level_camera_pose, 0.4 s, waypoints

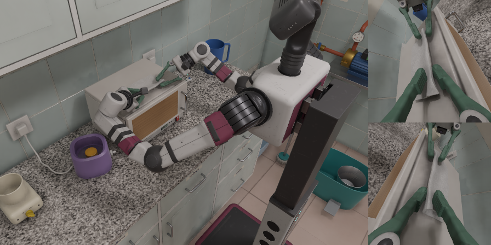R -77 762 1049, -79 48 -39, -61 -57 54, 13. L -161 761 954, 28 48 83, 61 58 -54, 13. Camera 1008, 2 69 73, 100 -2 0
R481690512421548461439443554013 L460690488528548583561558446013

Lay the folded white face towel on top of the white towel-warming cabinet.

R482690513421548461439443554013 L459690487
